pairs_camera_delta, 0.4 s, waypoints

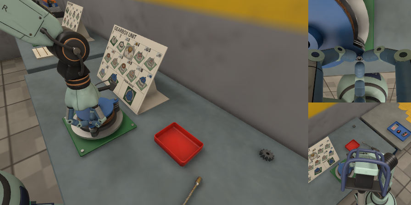R -205 67 511, -3 78 62, 6 62 -78, 14, tips 0 -15 133, 13 7 133, -12 8 133. Base. Camera 465, 3 -78 -62

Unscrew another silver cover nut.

position x=+0 y=+0 z=+0 rotation rx=+0.0 ry=-0.1 rz=-0.1 grip=-14 thumb thumb_x=+0 thumb_y=+7 thumb_z=+0 index index_x=-6 index_y=-4 index_z=+0 middle middle_x=+6 middle_y=-4 middle_z=+0 | base forward=+0 left=+0 turn_left=+0.0
